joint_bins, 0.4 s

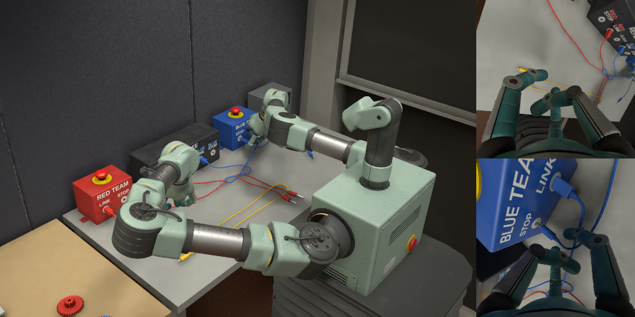R joints 94 -15 102 68 87 76 -81, 716 -349 53, 50 0 -87, -87 1 -50, 33, tips 0 28 102, 20 11 146, -20 11 146. L joints 117 53 -107 120 107 -73 -120, 515 196 166, 44 -24 -87, 75 -43 50, 33, tips 0 -29 102, 20 -11 147, -19 -11 147. Torso joints 275. Base. Camera -404 934 1027, 58 -63 -53, -73 -68 1

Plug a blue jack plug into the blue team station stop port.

128 128 128 128 128 128 128 29 128 128 128 118 122 128 138 122 128 128 128 128 128 128 128 128 59 128 128 128 128 128 128 128 128 128 128 128 128 128
